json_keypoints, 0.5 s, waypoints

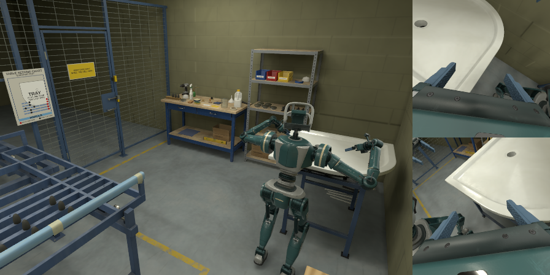R 338 -362 317, 45 69 -57, 81 -58 -6, 110. L 365 149 313, 38 -67 -64, -87 -49 0, 110. Base. Camera -1805 -534 1141, 74 56 -37, 60 -80 0
{"right": {"points": [283.9, -444.5, 384.9, 284.6, -324.0, 320.7, 390.4, -399.2, 312.6]}, "left": {"points": [319.6, 229.4, 389.1, 308.1, 117.1, 312.4, 421.6, 180.5, 312.7]}, "base": [0.0, 0.0, 0.000]}

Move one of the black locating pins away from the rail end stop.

{"right": {"points": [284.0, -444.5, 385.2, 284.7, -324.1, 321.0, 390.5, -399.2, 312.9]}, "left": {"points": [319.7, 229.5, 389.3, 308.2, 117.1, 312.7, 421.7, 180.6, 313.0]}, "base": [0.4, 14.6, 0.037]}
